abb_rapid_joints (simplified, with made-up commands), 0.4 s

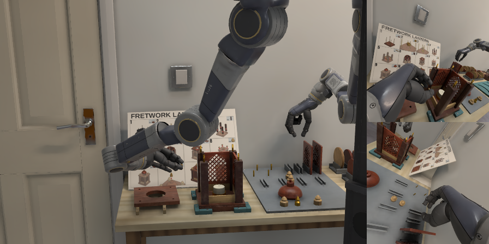R joints 37 31 0 67 37 -92 -82, 495 -374 166, 2 0 -100, 67 75 1, 17, tips 15 30 125, 23 63 125, 6 62 125, -10 40 66, -21 39 59. L joints 21 39 11 23 62 -94 -60, 502 166 146, -36 -79 -49, -83 51 -22, 11, tips 15 -34 124, 21 -60 126, 4 -60 125, -12 -60 122, -28 -62 109. Torso joints 771. Base. Camera -661 887 581, 82 -53 -21, -54 -84 -3
T_ROB_R: MoveAbsJ [36.9,30.6,0.0,66.9,37.5,-92.3,-82.0], v10, fine, tool0;
T_ROB_R: g_MoveTo 17.2;
T_ROB_R: Set_thumb [14.9,30.4,124.5];
T_ROB_R: Set_index [23.4,62.8,125.1];
T_ROB_R: Set_middle [6.2,62.5,125.1];
T_ROB_R: Set_ring [-10.1,40.2,66.5];
T_ROB_R: Set_little [-21.3,39.4,59.2];
T_ROB_L: MoveAbsJ [21.4,38.5,11.2,23.4,62.4,-94.4,-60.1], v10, fine, tool0;
T_ROB_L: g_MoveTo 10.9;
T_ROB_L: Set_thumb [15.1,-33.7,124.3];
T_ROB_L: Set_index [21.0,-59.7,125.8];
T_ROB_L: Set_middle [4.1,-59.6,125.1];
T_ROB_L: Set_ring [-12.5,-60.2,121.8];
T_ROB_L: Set_little [-27.8,-62.4,109.4];
Set_torso [770.7];
Set_base [0.0,0.0,0.0];

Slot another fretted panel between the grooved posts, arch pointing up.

T_ROB_R: MoveAbsJ [42.8,42.0,-1.5,46.0,37.9,-94.7,-101.1], v300, fine, tool0;
T_ROB_R: Set_thumb [14.9,29.7,124.4];
T_ROB_R: Set_index [23.4,62.8,125.0];
T_ROB_R: Set_middle [6.2,62.0,125.0];
T_ROB_R: Set_ring [-10.2,41.0,67.0];
T_ROB_R: Set_little [-21.0,39.5,59.3];
T_ROB_L: g_MoveTo 10.5;
T_ROB_L: Set_thumb [15.2,-33.8,124.3];
T_ROB_L: Set_index [21.0,-59.6,125.8];
T_ROB_L: Set_middle [4.1,-59.2,125.6];
Set_base [-0.1,0.0,0.0];
